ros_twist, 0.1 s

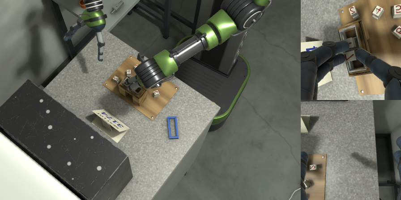R 531 -323 171, 63 -8 -78, -5 -100 6, 126, tips 0 -75 146, 12 74 147, -12 74 147. L 540 -105 111, 12 -51 -85, -83 42 -37, 11, tips 0 15 145, 12 -11 145, -12 -15 147. Camera 1011 248 1324, -34 -21 -92, -52 86 0

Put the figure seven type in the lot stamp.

right_twist: {linear: {x: 0.000, y: 0.000, z: 0.000}, angular: {x: 0.00, y: 0.00, z: 0.00}}
right_gripper: {position: 0.126}
right_thumb: {thumb_x: 0.000, thumb_y: 0.000, thumb_z: 0.000}
right_index: {index_x: 0.000, index_y: 0.000, index_z: 0.000}
right_middle: {middle_x: 0.000, middle_y: 0.000, middle_z: 0.000}
left_twist: {linear: {x: 0.000, y: 0.000, z: 0.000}, angular: {x: 0.00, y: 0.00, z: 0.00}}
left_gripper: {position: 0.013}
left_thumb: {thumb_x: 0.000, thumb_y: 0.036, thumb_z: 0.006}
left_index: {index_x: 0.000, index_y: -0.016, index_z: -0.010}
left_middle: {middle_x: 0.000, middle_y: -0.020, middle_z: -0.010}
